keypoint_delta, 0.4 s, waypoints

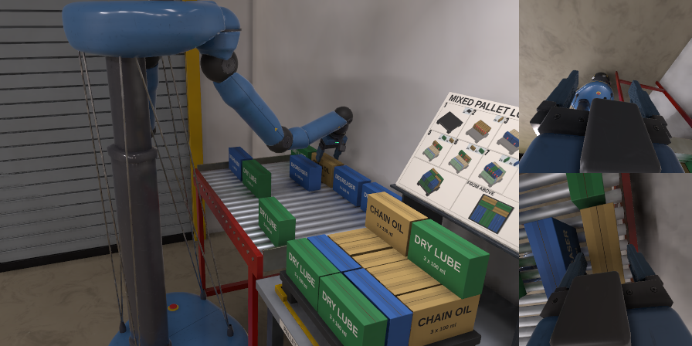R 293 583 1808, -16 89 43, 93 0 36, 76. L -612 632 2133, 0 100 0, 91 0 42, 94. Base. Camera 687, 0 34 94, 100 -1 0

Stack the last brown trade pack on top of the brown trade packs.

R500509499500501500501501499 L500500500 B500500500
